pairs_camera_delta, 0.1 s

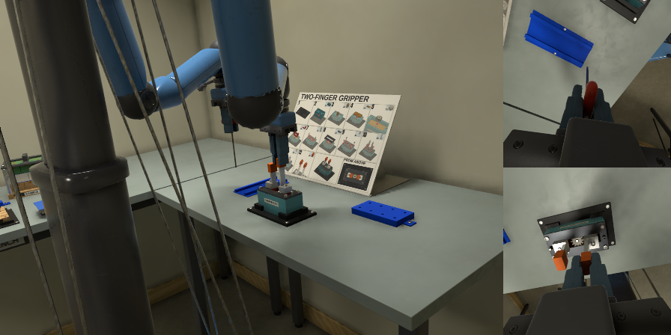R 74 -21 1101, 10 96 27, 56 17 -81, 13. L -61 -118 1281, 11 96 27, -58 28 -76, 16. Base. Camera 1238, -10 -96 -27

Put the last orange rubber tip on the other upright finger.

R: position x=+0 y=+2 z=+1 grip=-13 | L: position x=+0 y=+0 z=+0 rotation rx=-0.1 ry=+0.1 rz=-0.1 grip=-7 | base forward=+0 left=+0 turn_left=+0.0
